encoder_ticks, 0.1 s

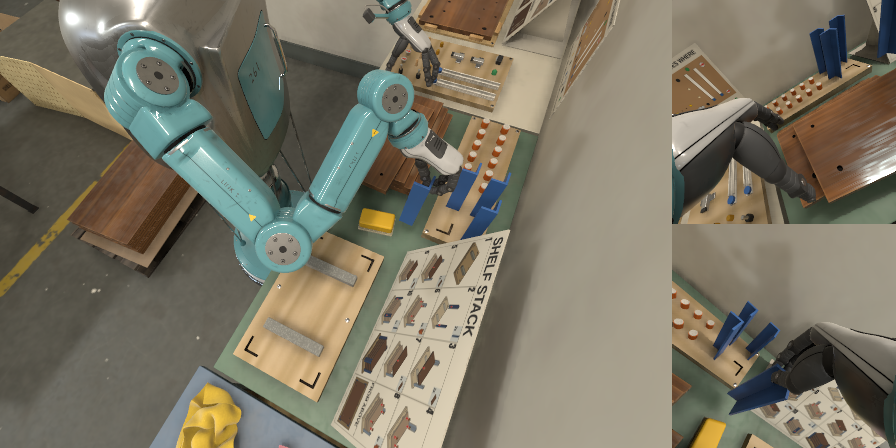R joints 48 29 -35 117 20 -111 56, 504 -210 241, 1 0 -100, 95 -32 1, 0, tips 15 39 124, 23 53 125, 4 53 126. L joints 62 61 -74 119 53 -49 50, 452 183 160, -7 -24 -97, -95 32 -1, 96, tips 15 12 123, 21 -106 124, 4 -106 125. Torso joints 362. Base. Camera 404 -595 808, -12 44 -89, 99 14 -6
2593,2380,1646,3382,2278,784,2689,0,15,39,124,23,53,125,4,53,126,2750,2745,1204,3404,2652,1490,2612,96,15,12,123,21,-106,124,4,-106,125,362,0,0,2048

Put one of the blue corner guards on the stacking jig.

2533,2456,1701,3475,2325,770,2693,0,16,64,112,20,40,119,5,42,119,2750,2745,1204,3405,2651,1489,2613,96,15,13,123,21,-105,124,4,-106,125,362,0,0,2048
